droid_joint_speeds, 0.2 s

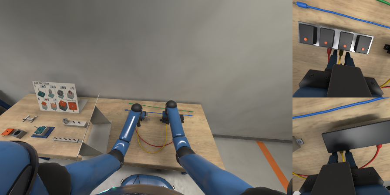R joints -10 24 78 0 -101 10, 571 -128 67, 0 0 -100, 1 -100 0, 27. L joints -13 16 89 -3 -93 13, 567 112 71, 21 0 -98, 1 -100 0, 27. Torso joints 716. Base. Camera 111 7 843, 68 6 -73, 9 -100 0

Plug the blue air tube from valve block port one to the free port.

[-0.04, -0.24, 0.89, -0.05, -0.35, 0.02, 0.72, -0.02, -0.01, 0.56, -0.01, -0.55, -0.01, 0.72, 0.000, 0.000, 0.000, 0.00]
